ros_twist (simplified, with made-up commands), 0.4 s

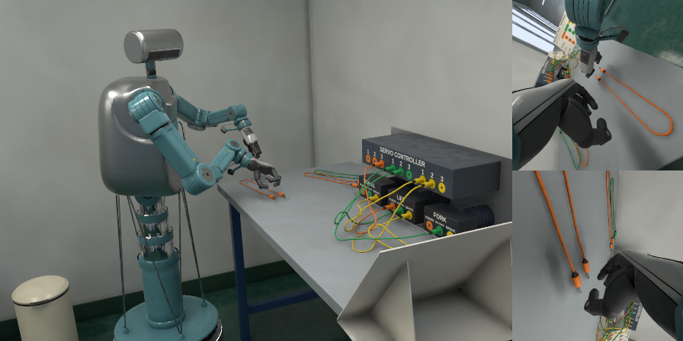R 488 -91 48, 28 -65 -70, 92 39 0, 12, tips 17 28 106, 18 66 107, 7 43 74. L 449 161 112, 24 8 -97, -30 95 0, 13, tips 18 -27 106, 17 -66 108, 7 -44 74. Base. Camera 317 -2012 653, 6 96 -26, 99 -8 -7

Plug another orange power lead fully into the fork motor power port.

right_twist: {linear: {x: 0.000, y: -0.001, z: -0.014}, angular: {x: 0.00, y: 0.00, z: 0.00}}
right_gripper: {position: 0.013}
right_thumb: {thumb_x: 0.000, thumb_y: 0.000, thumb_z: 0.000}
right_index: {index_x: 0.000, index_y: 0.000, index_z: 0.000}
right_middle: {middle_x: 0.000, middle_y: 0.000, middle_z: 0.000}
left_twist: {linear: {x: 0.000, y: 0.000, z: 0.000}, angular: {x: 0.00, y: 0.00, z: 0.00}}
left_gripper: {position: 0.012}
left_thumb: {thumb_x: 0.000, thumb_y: 0.000, thumb_z: 0.000}
left_index: {index_x: 0.000, index_y: 0.000, index_z: 0.000}
left_middle: {middle_x: 0.000, middle_y: 0.000, middle_z: 0.000}
cmd_vel: {linear: {x: 0.000, y: 0.000}, angular: {z: 0.000}}
